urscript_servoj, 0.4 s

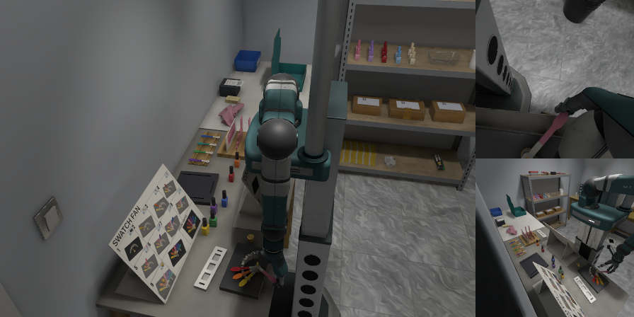R joints -96 75 117 -13 -49, 48 262 79, 49 -35 -80, -65 46 -60, 96, tips 15 -12 123, 21 106 124, 4 106 125. Torso joints 935. Base. Camera -74 1110 1193, 20 -77 -60, -97 -23 -3
servoj([-1.6768, 1.3157, 2.0506, -0.2233, -0.8541])
rq_move(0)
set_thumb([0.015, -0.012, 0.123])
set_index([0.021, 0.106, 0.124])
set_middle([0.004, 0.106, 0.125])
set_torso([0.935])
set_base([0.000, 0.000, 0.0000])

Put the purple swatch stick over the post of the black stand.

servoj([-1.5511, 1.2879, 2.0108, -0.1556, -0.4320])
set_middle([0.004, 0.107, 0.125])
set_base([0.000, 0.000, 0.0001])
